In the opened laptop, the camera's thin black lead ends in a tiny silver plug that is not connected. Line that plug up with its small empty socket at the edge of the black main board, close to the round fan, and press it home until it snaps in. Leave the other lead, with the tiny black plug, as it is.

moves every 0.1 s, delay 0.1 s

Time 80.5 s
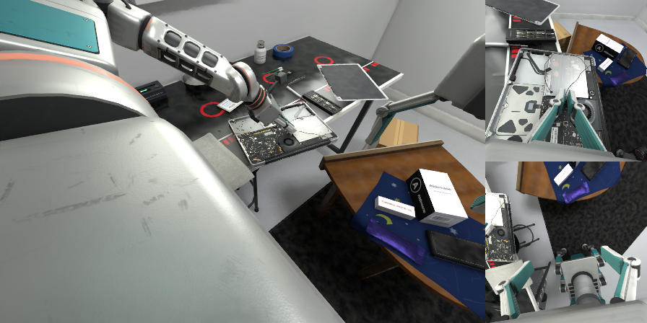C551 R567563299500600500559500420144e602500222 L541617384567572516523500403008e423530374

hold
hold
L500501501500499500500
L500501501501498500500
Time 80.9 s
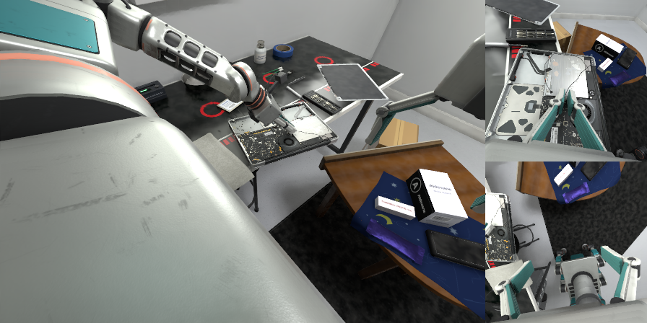C551 R567563299500600500559500420144e602500222 L541617384567572516523500403008e423530374

L500501501501497500500
hold
L500500501500498500500
hold
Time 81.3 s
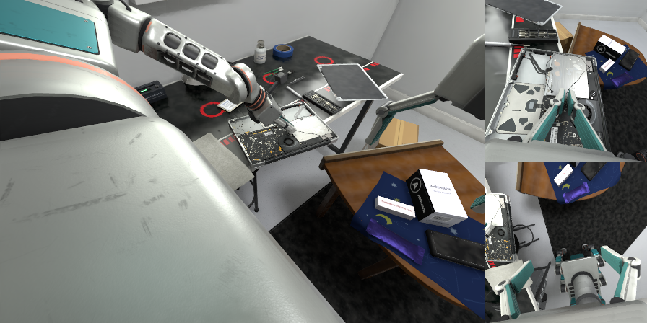C551 R567563299500600500559500420144e602500222 L541617384567572518525500403008e422531374

L500500500
hold
hold
hold
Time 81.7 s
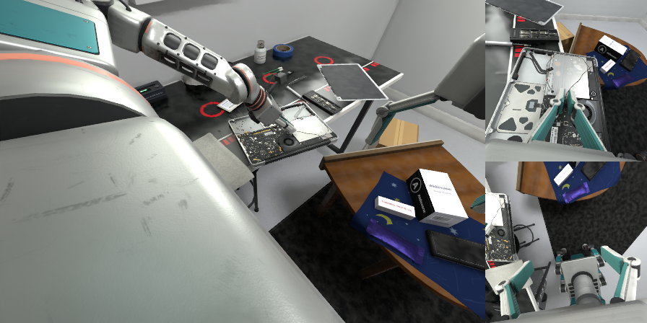C551 R567563299500600500559500420144e602500222 L541617384567572518526500404008e422531374

hold
hold
hold
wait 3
L501501500500500500503
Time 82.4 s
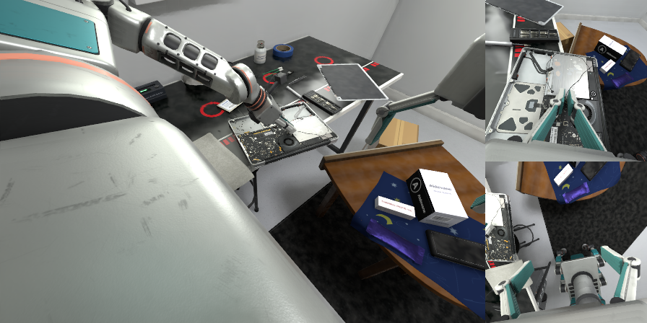C551 R567563299500600500559500420144e602500222 L541617384567572518526500404009e422531374

L501501500500500500503
L500501500500500500503
L500501500500500500503
L500501500500500500496
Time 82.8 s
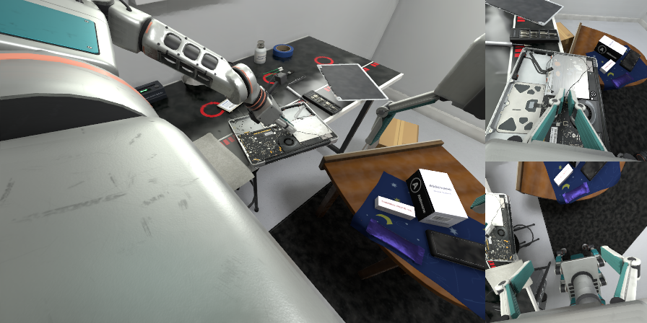C551 R567563299500600500559500420144e602500222 L541617384567572519526500404011e423531375

hold
hold
hold
hold
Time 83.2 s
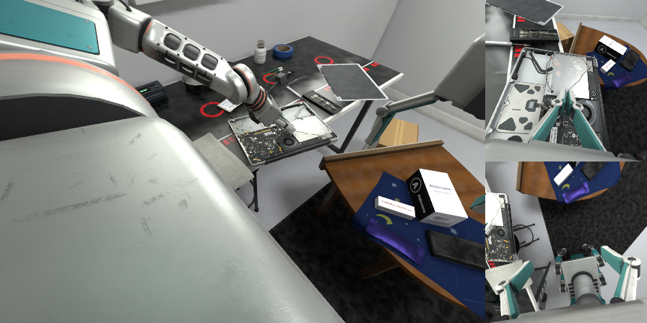C551 R567563299500600500559500420144e602500222 L541617384567572519526500404003e422531374

hold
hold
hold
hold
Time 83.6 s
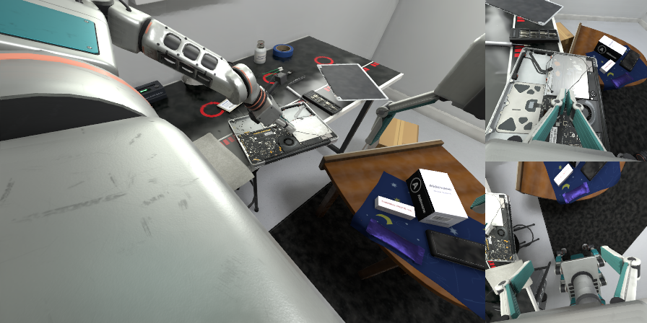C551 R567563299500600500559500420144e602500222 L541617384567572519526500404004e422531374

hold
hold
hold
hold
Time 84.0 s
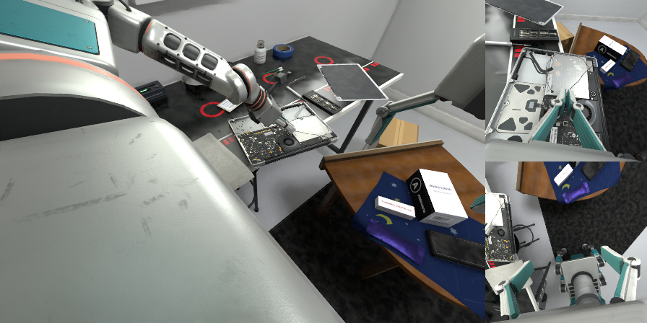C551 R567563299500600500559500420144e602500222 L541617384567572519526500404004e422531374

hold
hold
hold
L501501500500497500500
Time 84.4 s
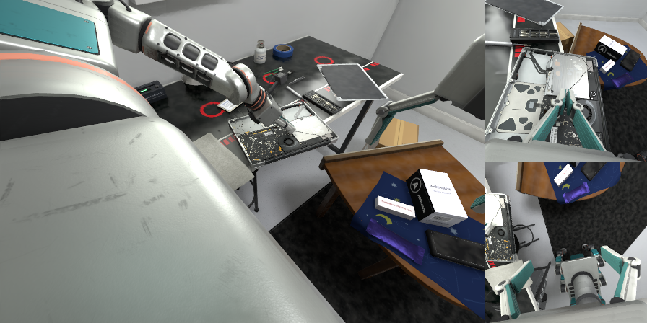C551 R567563299500600500559500420144e602500222 L541617384567572519526500404004e422531374

L501501500500494500500
L500501500500492500500
L500501500499491500500
L500501500499491500500
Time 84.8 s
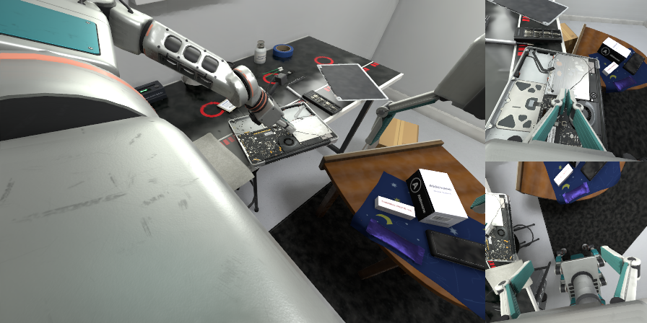C551 R567563299500600500559500420144e602500222 L541617384565572523533500406004e423532375

L501501499500491500500
L501501500500490500500e512496503
L500501500500490500500
L500501500500490500500
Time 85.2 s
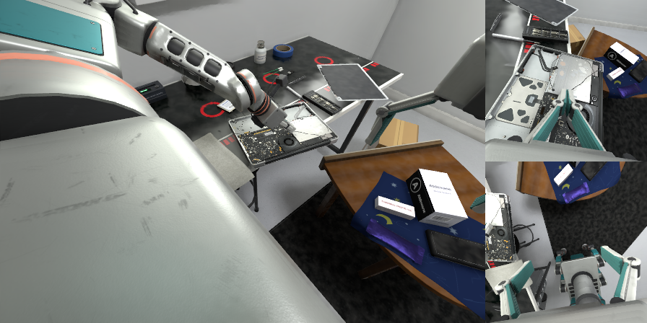C551 R567564299500600500559500420144e602500222 L541617384563572530543500410000e425532376

L500501499500491500500
hold
hold
hold
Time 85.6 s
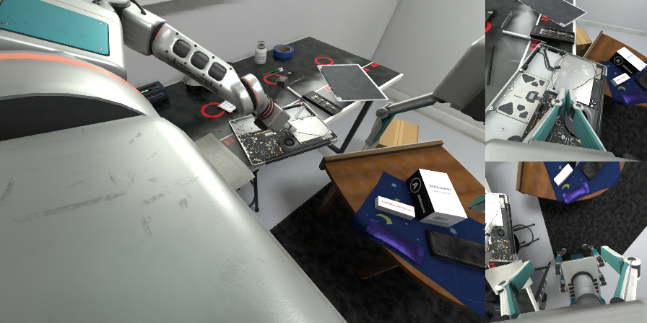C551 R568564299500600500559500420144e603500223 L542618384560572536551500414004e429532377

hold
hold
hold
hold
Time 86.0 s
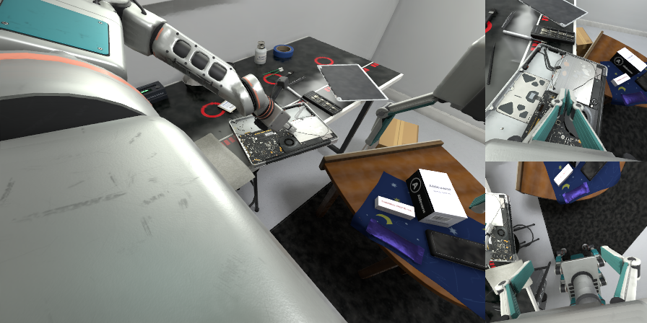C551 R568564299500600500559500420144e603500222 L542618384560572536551500414004e430532377

L500499500
L500498500500501500506
L500497501500505499500
L500498501501509498500
